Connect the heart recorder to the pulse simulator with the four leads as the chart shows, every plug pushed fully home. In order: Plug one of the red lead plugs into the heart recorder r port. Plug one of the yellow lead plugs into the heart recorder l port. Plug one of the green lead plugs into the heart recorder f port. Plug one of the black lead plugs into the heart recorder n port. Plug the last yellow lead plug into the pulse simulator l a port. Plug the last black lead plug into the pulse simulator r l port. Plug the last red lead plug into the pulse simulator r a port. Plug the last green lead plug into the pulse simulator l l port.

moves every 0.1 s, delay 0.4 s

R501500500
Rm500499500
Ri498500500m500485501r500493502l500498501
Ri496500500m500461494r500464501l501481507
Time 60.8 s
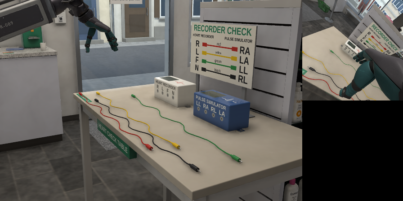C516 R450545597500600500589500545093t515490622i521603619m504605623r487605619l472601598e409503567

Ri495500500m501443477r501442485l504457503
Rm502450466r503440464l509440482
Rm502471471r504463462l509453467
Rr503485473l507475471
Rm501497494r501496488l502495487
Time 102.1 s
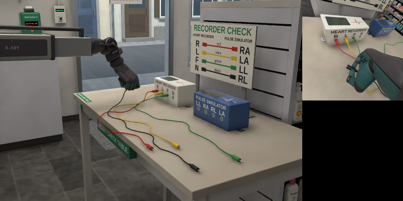C516 R482596620490593534586525455000t518536604i519558604m507533573r492529566l483531559e442542596

R545508470506523506500
R544511485505520505500
R539514500504515503500
R530513507503509501500
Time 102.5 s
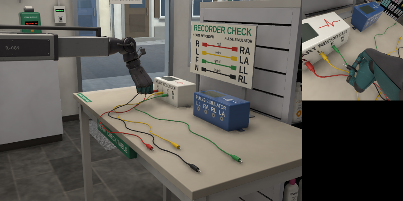C516 R499598606495589545562538431000t518537604i519558604m507533570r492529564l483531557e461542587

R519508508502505501500
R509504505
R503501502t500503498i501496498r499500498
Rt500501498i501497499m500500501r499500499l501500501
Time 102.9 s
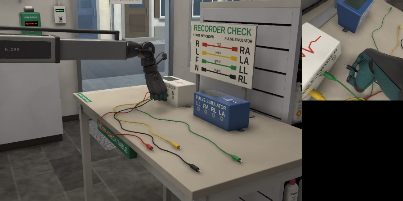C516 R515603603501586551543546422000t518537604i519558604m507533570r493529564l483531557e478546585

Rm500500503r499500500l501500503
Rm500500504r500500502l501500504
Ri500497498
R500500500
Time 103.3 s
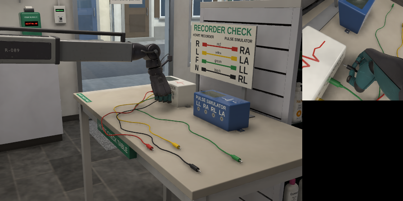C516 R518604604501585552541547422000t518537604i519558604m507533570r492529564l483531557e481547587

R499500500m500501502r499500500l500500502
hold
hold
hold
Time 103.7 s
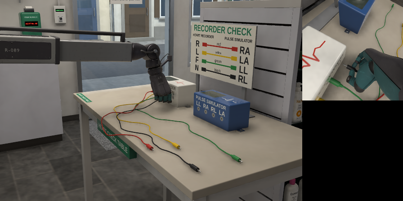C516 R518604604501585552541547422000t518536603i519559604m507532574r492529567l483531560e480547587

R504499501
R506499503
R506500503t499501499m500500501r500501500l501501502
R504500502
R504500502
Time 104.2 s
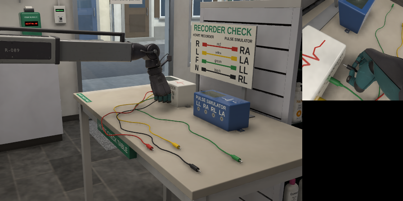C516 R517604605501585552541547422000t518536603i519559604m507533575r492529568l482530560e480547587

R504499502m500500501l501500502
hold
hold
hold
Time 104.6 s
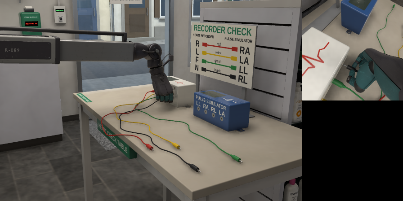C516 R520604606501585552541547422000t518536603i519559604m507533576r492530569l483531561e482547588

Rt500503498i501495497m500500501r500499500
R501500500t501507496i502491495m500500499r500499498l501500500
Rt501508495i502490494m500500497r500499496l501500498
R502500501t501509495i502490494m500499496l501500497
R504500502t501510495m500499496r500500496l501500497
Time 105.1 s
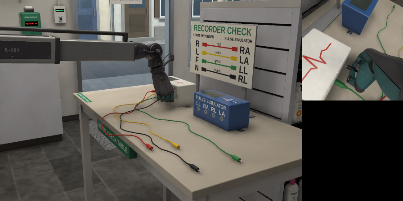C516 R520604606501585552541547422000t518536603i519559604m507533577r492530569l483531562e483546589

R505500502m500500496r500500496
R505500502t501512493i502489494
R505499502t502514491i503487492l501500499
R506500503t503516489i503485490
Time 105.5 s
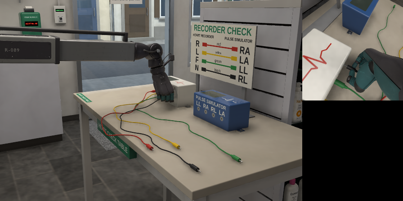C516 R520604607501585552541547422000t518537604i519557603m507533574r492529567l483531559e484547589

R506501503t504518488i504484489
R506501504t504520486i504483488
R507501505t504521484i504483487
R506500504r499500498
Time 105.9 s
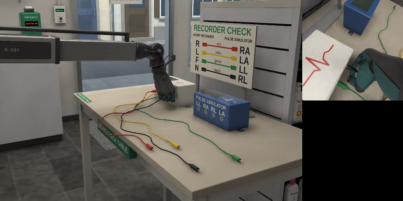C516 R522603607501585552541547422000t517537604i519557603m507533570r492529565l483530557e485546590

R506500503
hold
Rt504519486i504482486r500500499
hold
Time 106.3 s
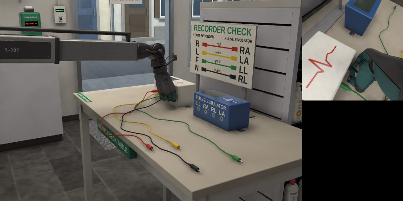C516 R523604608501585552541547422000t516537604i519556603m507533570r492529564l483530557e486547590

hold
R502501501t502511493i502490493l500500501
R500501500t501500500i499500500r499500500l499500500
R499501500t500499500i500501500r499500500l501500500
R498499499r499500500l501500500
R494490497499501500500t499499499i500501500r501500500l501500500
R488480492499503500500t499499499
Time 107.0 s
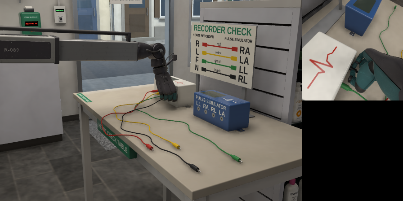C516 R523604608502585552541547422000t516538604i520556603m507533570r492529564l483530557e486547590

R480476478498508499500t500495501i499504501m500500501l500500501
R473481463496515498500t501494501i499506501m500500503r499501507l500501505
R471489452494520498500t502496500m500500508r499501506l500499507
R472497446492523498500m499502511l500501507
